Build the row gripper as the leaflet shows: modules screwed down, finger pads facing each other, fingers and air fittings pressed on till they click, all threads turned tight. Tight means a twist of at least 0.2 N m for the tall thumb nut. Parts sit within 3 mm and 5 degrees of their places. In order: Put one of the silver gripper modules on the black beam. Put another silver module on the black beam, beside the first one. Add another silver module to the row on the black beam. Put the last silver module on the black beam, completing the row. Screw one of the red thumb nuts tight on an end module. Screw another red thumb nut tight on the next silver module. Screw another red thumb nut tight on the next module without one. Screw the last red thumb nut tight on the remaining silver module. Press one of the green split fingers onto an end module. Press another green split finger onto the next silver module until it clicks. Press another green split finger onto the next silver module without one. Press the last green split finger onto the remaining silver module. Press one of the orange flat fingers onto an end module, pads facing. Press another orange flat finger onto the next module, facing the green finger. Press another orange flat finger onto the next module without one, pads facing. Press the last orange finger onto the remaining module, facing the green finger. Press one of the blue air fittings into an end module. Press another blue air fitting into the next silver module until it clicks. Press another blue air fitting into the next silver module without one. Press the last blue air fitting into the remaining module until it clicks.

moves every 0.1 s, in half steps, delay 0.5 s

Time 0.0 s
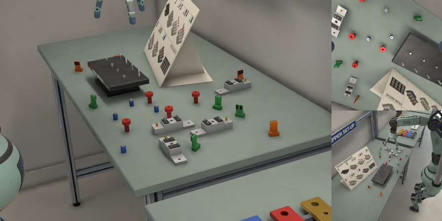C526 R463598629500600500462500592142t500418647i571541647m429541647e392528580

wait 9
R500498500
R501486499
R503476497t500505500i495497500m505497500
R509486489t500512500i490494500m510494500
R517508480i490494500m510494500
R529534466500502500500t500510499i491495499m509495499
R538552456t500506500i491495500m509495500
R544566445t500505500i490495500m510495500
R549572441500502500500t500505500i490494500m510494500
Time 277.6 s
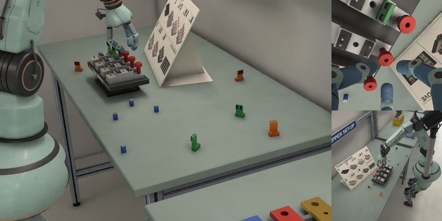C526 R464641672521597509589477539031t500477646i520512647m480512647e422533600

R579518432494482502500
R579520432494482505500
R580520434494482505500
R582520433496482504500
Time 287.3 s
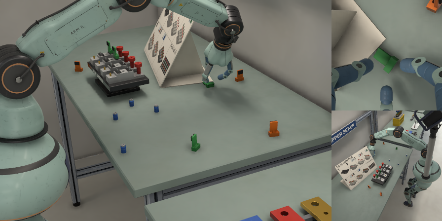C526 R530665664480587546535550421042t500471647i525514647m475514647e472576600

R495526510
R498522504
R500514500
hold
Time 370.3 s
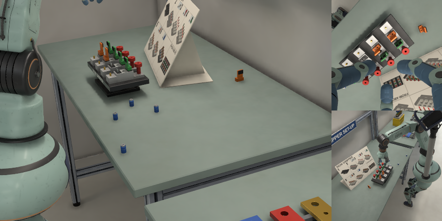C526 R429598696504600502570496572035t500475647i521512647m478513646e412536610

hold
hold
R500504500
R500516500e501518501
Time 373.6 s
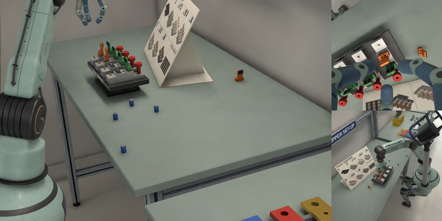C526 R427622706500600501559499581035t500475647i522513647m478513646e415574621

B530528500
B524523501
B517516501
B510509500
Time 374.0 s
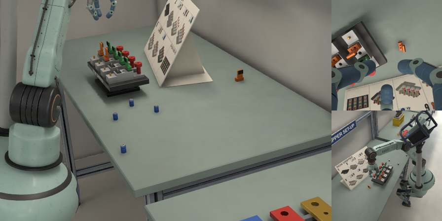C526 R435622724500600500559500581035t500475647i522513647m478513646e422574639

R499498496
hold
hold
hold
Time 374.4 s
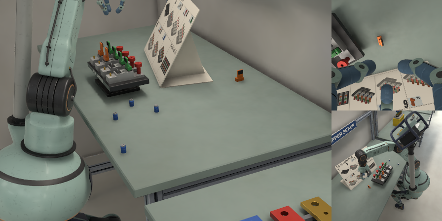C526 R441623739500600500559500581035t500475647i522513647m478513646e428574653

hold
hold
hold
R500486500
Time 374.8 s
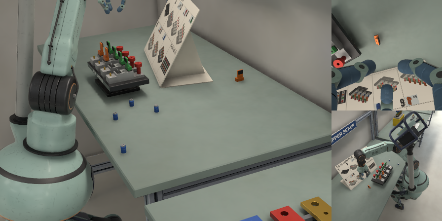C526 R441622739500600501559499581035t500475647i522513647m478513646e429574654

R501476499500496500500
R500486494497486500500
R501506492496474498500
R501532486492458497500
R501550480487446498500
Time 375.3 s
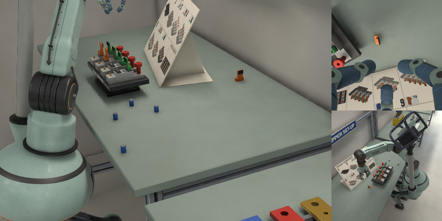C526 R441622739500600500559500581035t500475647i522513647m478513646e429574654

R501568477486438499500
R503580479487438501500
R503592482490448501500
R501598486491460502500
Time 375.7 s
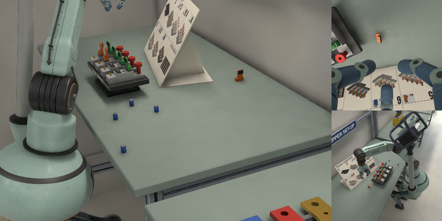C526 R442621738501600498547501588035t500475647i522513647m478513646e428573654

R501596492494476502500
R499588496497490500500
R500568497
R500546500
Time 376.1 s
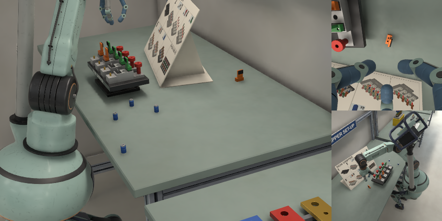C526 R442637733504599490504510599035t500475647i522513647m478513646e429573653

R500522500
R500508500
hold
hold
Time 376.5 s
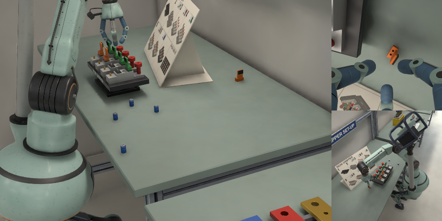C526 R442657731505599487488514598035t500475647i522513647m478513646e430575656

hold
R500514497500498500500
R499530496
R499536496
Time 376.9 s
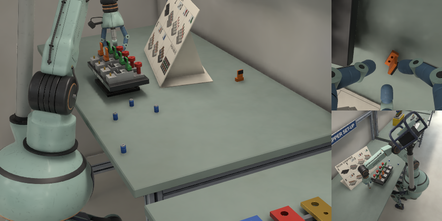C526 R442661731506599487489513598035t500475647i522513647m478513646e430576656

R500534497t500506500i495497500m505497500
R500530500t500503500i498499500m501499500
R500526500t500506498i493496497m507496497
R500516500t500505500i496497500m504497500
R500506500i497498500
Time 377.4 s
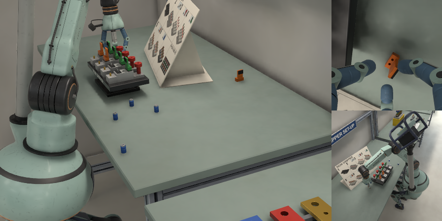C526 R442665730506599487488514598035t500475647i522513647m478513646e430576657

Ri502502501m498502501
Rt500504500
Rt500505500m498502500
Rt500505500
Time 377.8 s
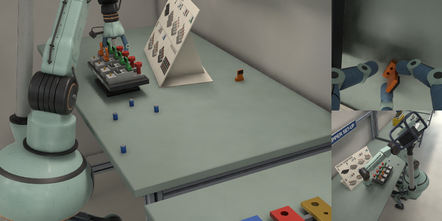C526 R442671730506599487488514598026t500480646i518510645m482511645e431577658

Rt500505500
Rt500505500
Rt500505500
Rt500505500
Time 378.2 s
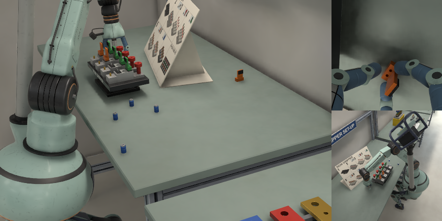C526 R442672730506599487488513598024t500485646i519511646m481511646e431577658

Rt500501499i498499499m502499499
Rt500504497i493496497m508496497
Rt500502500i496498500m504498500
Rm499501501
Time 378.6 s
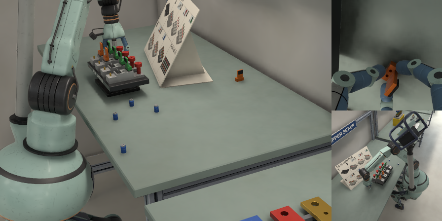C526 R442672730506599487488513598021t500491647i520512646m480512647e431577658

Rt500500499i497499499m504499499
Rt500505496i491495495m511495494
Rt500509494i486492492m516491491
Rt500508495
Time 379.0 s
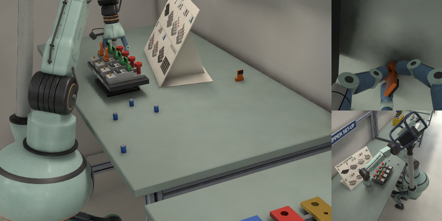C526 R442672730506599487488513598015t500495645i518510645m482510646e431577658

Ri485494493m515493493
hold
Rt500506497
hold
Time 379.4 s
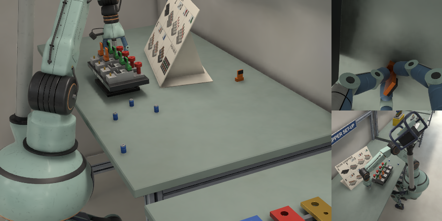C526 R442672730506599487488513598011t500497644i517508645m483509646e431577658

hold
R501484504
R502468511500504500500
R506464534503514500500i485494492m516494492
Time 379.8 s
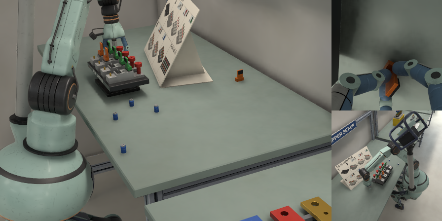C526 R442672730506599487488513598010t500499643i517508645m483508645e431577658

R511466557504524499500
R516464572506532498500
R516462572506536498500
R514460549506538498500
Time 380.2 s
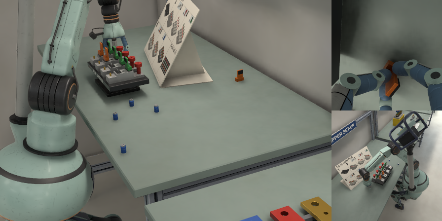C526 R442669731506599487488513598010t500499643i517508646m483508646e431577658

R510458515506540498500
R506454473506540498500i484494492m516495493
R504454441507540499500
R501458416507538499500
